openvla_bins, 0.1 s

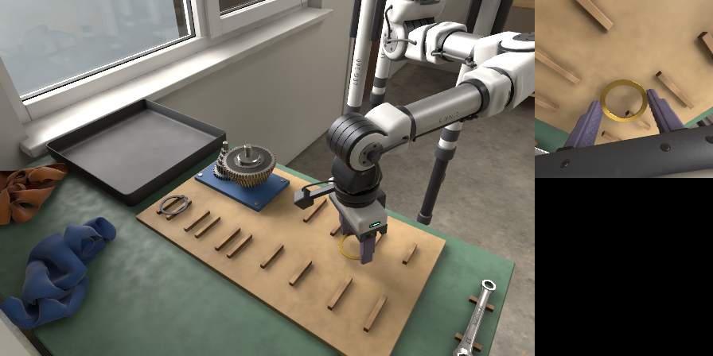R 158 115 657, 16 74 66, -31 -59 74, 61. Camera 545, -3 -78 -62

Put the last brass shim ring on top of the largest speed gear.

119 114 129 128 126 131 109
